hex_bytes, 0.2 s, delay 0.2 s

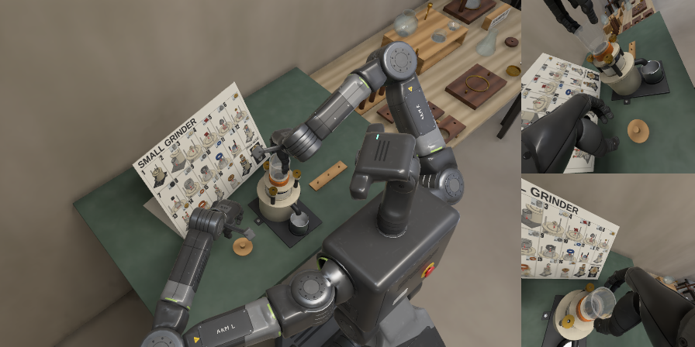R 47 1021 762, 0 100 0, -25 0 97, 58, tips 15 9 125, 24 83 126, 6 82 126, -10 43 56, -22 42 51. L -90 1156 621, 0 100 0, -32 0 -95, 33, tips 15 -23 125, 24 -72 126, 6 -70 126, -10 -40 66, -21 -39 60. Base. Camera 2078, -1 82 57, 100 1 0

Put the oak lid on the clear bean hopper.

6268EA7CA8047FD6BB45080080080080080080080080080080180682180F7ED82B82C7ED90F7FC804838C8E8017FF80A80080E80A80D7F780A80080E803806800808800800800
